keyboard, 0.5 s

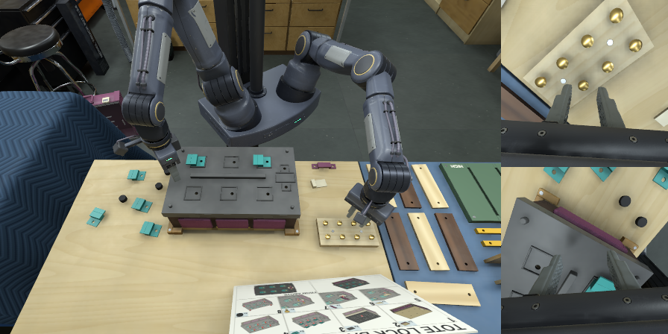R -235 592 426, 1 100 0, -56 0 83, 58. L 315 708 323, 0 100 0, -69 0 72, 33. Base. Camera 770, -1 81 59, 100 1 0

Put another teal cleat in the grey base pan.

R> a107 f32 s24 q14
